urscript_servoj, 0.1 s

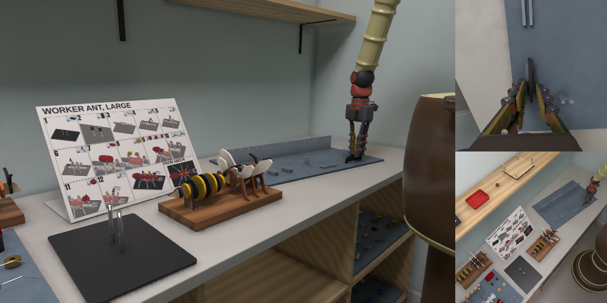R joints 9 25 50 83 0 21 -109, 541 -78 52, 0 0 -100, 99 17 0, 20. Torso joints 352. Base. Camera -431 849 338, 90 -36 -23, -37 -93 0
servoj([0.1537, 0.4394, 0.8796, 1.4484, -0.0009, 0.3687, -1.8938])
rq_move(216)
set_torso([0.352])
set_base([0.000, 0.000, 0.0000])

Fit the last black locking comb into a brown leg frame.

rq_move(255)
set_base([0.000, 0.000, 0.0003])
